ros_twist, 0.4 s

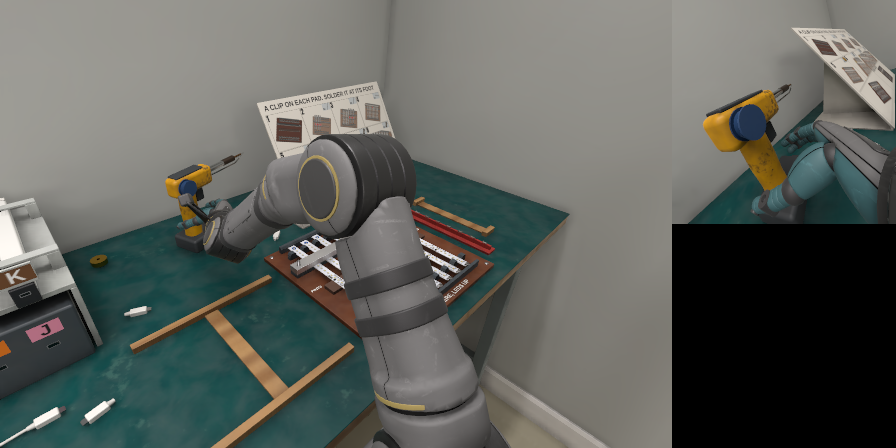R 683 -73 68, 86 33 -38, 37 -93 1, 70, tips 12 -2 105, 18 80 105, 4 80 105. Base. Camera 21 172 450, 61 -60 -52, -69 -72 2

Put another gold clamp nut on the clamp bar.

twist: {linear: {x: -0.117, y: 0.133, z: -0.008}, angular: {x: -0.19, y: 0.16, z: 0.50}}
gripper: {position: 0.071}
thumb: {thumb_x: 0.000, thumb_y: 0.000, thumb_z: 0.000}
index: {index_x: 0.000, index_y: 0.000, index_z: 0.000}
middle: {middle_x: 0.000, middle_y: 0.000, middle_z: 0.000}
cmd_vel: {linear: {x: 0.000, y: 0.000}, angular: {z: 0.000}}
